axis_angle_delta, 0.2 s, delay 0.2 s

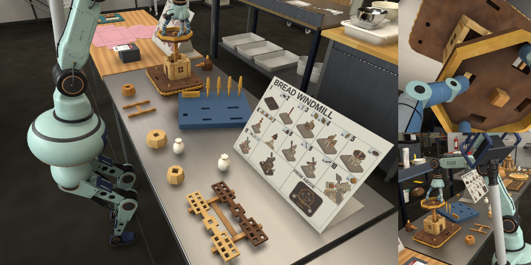R 455 165 255, -5 13 -99, -18 97 14, 85, tips 0 -3 144, 62 37 149, -66 38 149. Base. Camera 229 -1127 690, 19 77 -61, 97 -24 0

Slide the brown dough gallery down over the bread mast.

position: 0.0 -0.1 -4.5; rotation: 1.00 -0.03 -0.08 0.3; gripper: 10.9; thumb: 0.0 -0.1 0.1; index: 1.8 0.5 -0.7; middle: -1.8 0.4 -0.8
base: 0.0 0.0 0.0
